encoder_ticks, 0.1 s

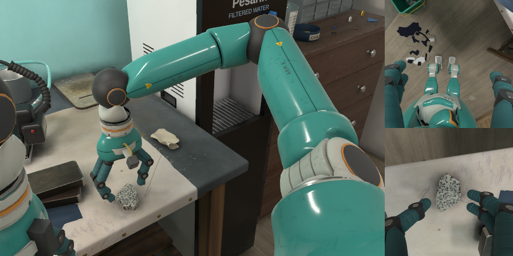R joints -29 110 53 112 -79 78 171, 410 -423 40, 1 -2 -100, 76 64 -1, 56, tips 0 -37 145, 12 36 147, -12 36 146. L joints 141 41 -69 104 -63 97 8, 370 -35 220, 0 0 -100, 0 -100 0, 126, tips 0 75 145, 12 -74 147, -12 -74 147. Torso joints 354. Camera 188 153 580, 11 -83 -55, -99 -14 0
1718,3294,2648,3326,1152,2935,3992,56,0,-37,145,12,36,147,-12,36,146,3650,2513,1262,3227,1336,3154,2134,126,0,75,145,12,-74,147,-12,-74,147,354

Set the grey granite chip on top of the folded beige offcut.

1714,3295,2642,3332,1147,2924,3997,57,0,-37,146,12,37,147,-12,37,147,3650,2514,1262,3227,1336,3154,2134,126,0,75,145,12,-74,147,-12,-74,147,354
